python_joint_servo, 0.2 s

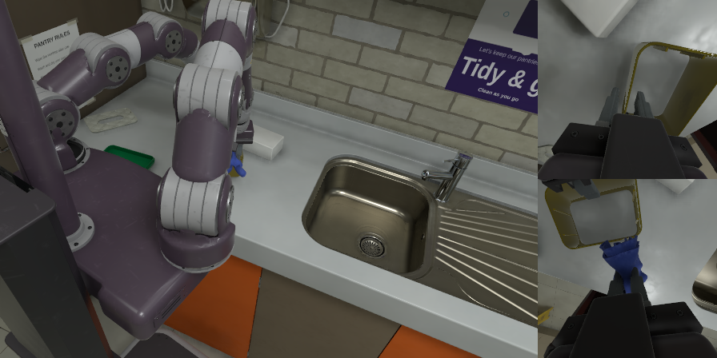R joints -25 35 24 93 8 19 -23, 458 8 144, 13 11 -99, 65 -76 0, 15. L joints -3 68 6 67 2 41 -48, 564 160 62, -3 -2 -100, -76 -65 3, 30. Torso joints 880. Base. Camera -259 -466 833, 67 33 -67, 52 -85 11
right.servo_j([-0.438, 0.612, 0.412, 1.620, 0.140, 0.332, -0.403])
right.gripper.move(0.015)
left.servo_j([-0.050, 1.185, 0.104, 1.164, 0.028, 0.711, -0.835])
left.gripper.move(0.030)
torso.move(0.880)
base.move(0.000, 0.000, 0.000)

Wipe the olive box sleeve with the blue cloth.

right.servo_j([-0.438, 0.611, 0.412, 1.620, 0.142, 0.332, -0.414])
right.gripper.move(0.008)
left.servo_j([-0.050, 1.187, 0.104, 1.163, 0.028, 0.711, -0.835])
left.gripper.move(0.000)
